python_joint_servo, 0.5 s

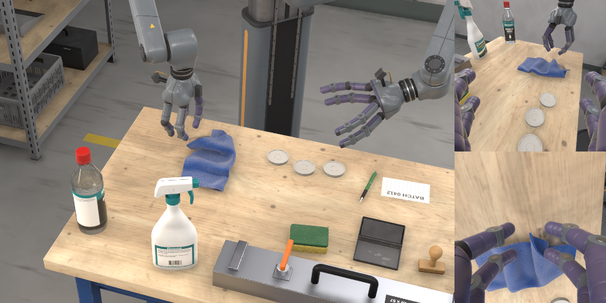R joints 44 130 -85 124 -82 48 46, 254 -530 980, 0 0 -100, -59 81 0, 41, tips 22 -30 176, 22 30 176, -22 30 176, -22 -30 176. L joints 110 8 -134 81 -150 -51 -28, 521 -219 1098, -35 -87 -36, -93 37 0, 151, tips 22 88 176, 22 -88 176, -22 -88 176, -22 88 176. Torso joints 769. Camera 1713 -1195 2252, -67 37 -65, 47 88 2
right.servo_j([0.772, 2.260, -1.491, 2.164, -1.431, 0.841, 0.808])
right.gripper.move(0.041)
right.move_thumb(0.022, -0.030, 0.176)
right.move_index(0.022, 0.030, 0.176)
right.move_middle(-0.022, 0.030, 0.176)
right.move_ring(-0.022, -0.030, 0.176)
left.servo_j([1.913, 0.138, -2.341, 1.419, -2.610, -0.883, -0.480])
left.gripper.move(0.151)
left.move_thumb(0.022, 0.088, 0.176)
left.move_index(0.022, -0.088, 0.176)
left.move_middle(-0.022, -0.088, 0.176)
left.move_ring(-0.022, 0.088, 0.176)
torso.move(0.769)

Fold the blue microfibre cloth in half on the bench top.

right.servo_j([0.775, 2.270, -1.513, 2.157, -1.432, 0.826, 0.654])
right.move_thumb(0.022, -0.030, 0.175)
left.move_index(0.022, -0.087, 0.176)
left.move_ring(-0.022, 0.087, 0.176)
